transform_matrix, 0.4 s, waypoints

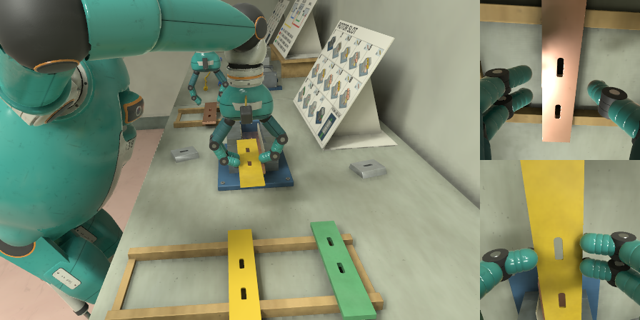R 398 -326 98, 0 -1 -100, -99 11 0, 33, tips 0 -27 130, 12 24 131, -12 24 131. L 365 241 63, 0 0 -100, 99 -11 0, 49, tips 0 33 146, 12 -32 147, -12 -32 147. Base. Camera 305 -941 401, 11 90 -43, 99 -15 -5
right matrix: -0.113 -0.994 -0.004 0.398 -0.994 0.113 -0.005 -0.326 0.006 0.003 -1.000 0.098; gripper: 0.033; thumb: 0.000 -0.027 0.130; index: 0.012 0.024 0.131; middle: -0.012 0.024 0.131
left matrix: 0.109 0.994 0.002 0.365 0.994 -0.109 0.004 0.241 0.005 0.002 -1.000 0.063; gripper: 0.049; thumb: 0.000 0.033 0.146; index: 0.012 -0.032 0.147; middle: -0.012 -0.032 0.147
base: 0.000 0.000 0.000

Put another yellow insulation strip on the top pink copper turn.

right matrix: -0.112 -0.994 -0.002 0.411 -0.994 0.112 -0.003 -0.281 0.003 0.002 -1.000 0.098; gripper: 0.018; thumb: 0.000 -0.024 0.129; index: 0.012 0.021 0.130; middle: -0.012 0.021 0.130
left matrix: 0.109 0.994 0.003 0.365 0.994 -0.109 0.004 0.241 0.004 0.003 -1.000 0.064; thumb: 0.000 0.034 0.146; middle: -0.012 -0.033 0.147
